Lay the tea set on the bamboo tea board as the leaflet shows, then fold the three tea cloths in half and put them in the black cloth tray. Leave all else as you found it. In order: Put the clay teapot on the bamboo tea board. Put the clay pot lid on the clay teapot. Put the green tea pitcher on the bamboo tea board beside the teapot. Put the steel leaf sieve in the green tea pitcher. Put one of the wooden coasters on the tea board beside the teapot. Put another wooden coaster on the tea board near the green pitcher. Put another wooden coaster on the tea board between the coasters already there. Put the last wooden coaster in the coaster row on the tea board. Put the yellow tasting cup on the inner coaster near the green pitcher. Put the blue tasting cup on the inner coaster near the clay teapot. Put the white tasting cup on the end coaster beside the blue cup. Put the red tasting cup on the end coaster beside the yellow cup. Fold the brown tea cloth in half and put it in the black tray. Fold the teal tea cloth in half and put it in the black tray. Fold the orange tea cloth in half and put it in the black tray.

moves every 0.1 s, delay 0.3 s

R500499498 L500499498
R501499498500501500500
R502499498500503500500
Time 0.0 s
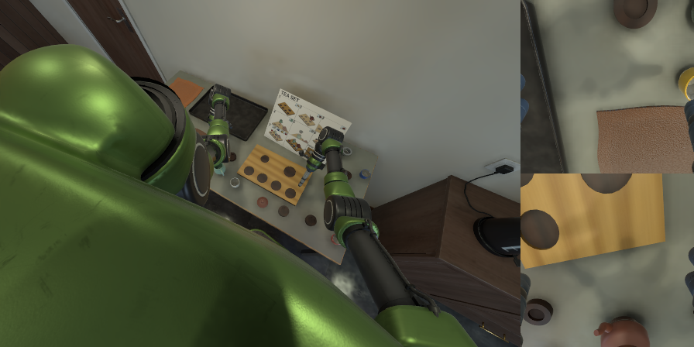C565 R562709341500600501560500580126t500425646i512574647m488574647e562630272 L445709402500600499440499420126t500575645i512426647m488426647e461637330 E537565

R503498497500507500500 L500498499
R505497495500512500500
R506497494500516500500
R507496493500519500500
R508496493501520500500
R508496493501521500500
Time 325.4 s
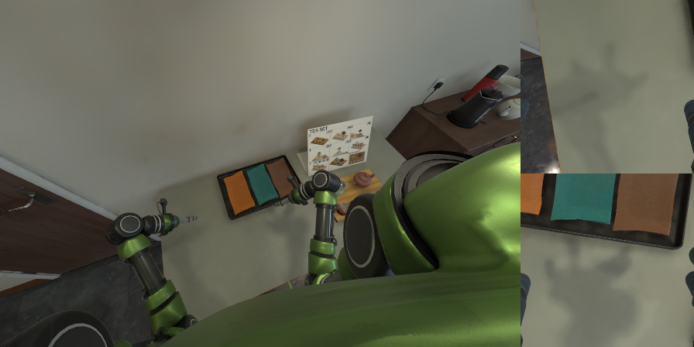C557 R535690336485590540582489556126t500425646i512574647m488574647e546658241 L413685306486591540599510512126t500575646i512426647m488426647e450659215 E480557

hold
hold
hold
hold
hold
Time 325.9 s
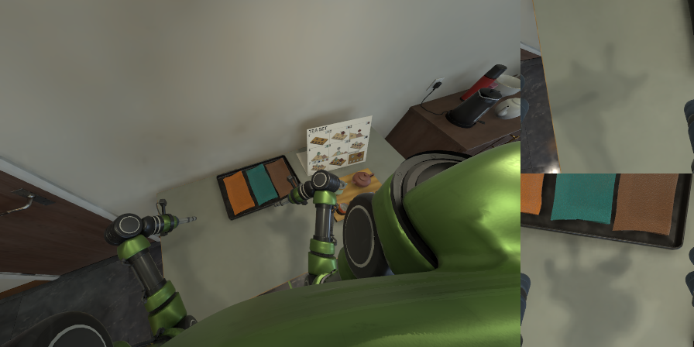C557 R535690336485590540582489556126t500425646i512574647m488574647e546658241 L413685306486591540599510512126t500575646i512426647m488426647e450659214 E480557

hold
hold
hold
hold
hold
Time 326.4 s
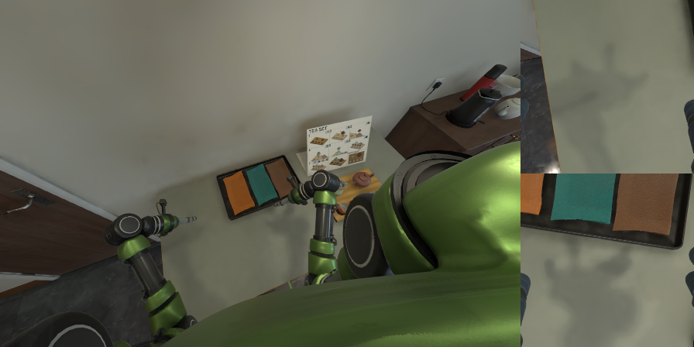C557 R535690336485590540582489556126t500425646i512574647m488574647e546658241 L413685306486591540599510512126t500575646i512426647m488426647e450659214 E480557

done
